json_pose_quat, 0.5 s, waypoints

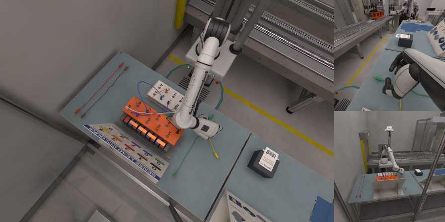R 493 252 63, -56 0 -83, 3 100 -2, 13, tips 24 42 155, 25 91 156, 9 62 105, -14 57 93, -30 56 84. Base. Camera 943 160 1113, -32 -14 -94, -53 85 5
{"arm": {"position": [0.493, 0.252, 0.063], "rotation": [0.290, -0.017, -0.957, 0.003], "gripper": 0.013, "thumb": [0.024, 0.042, 0.155], "index": [0.025, 0.091, 0.156], "middle": [0.009, 0.062, 0.105], "ring": [-0.014, 0.057, 0.093], "little": [-0.030, 0.056, 0.084]}, "base": [0.000, 0.000, 0.000]}

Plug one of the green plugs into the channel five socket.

{"arm": {"position": [0.447, 0.253, 0.024], "rotation": [0.287, -0.024, -0.958, -0.002], "thumb": [0.024, 0.042, 0.154], "index": [0.025, 0.090, 0.156]}}
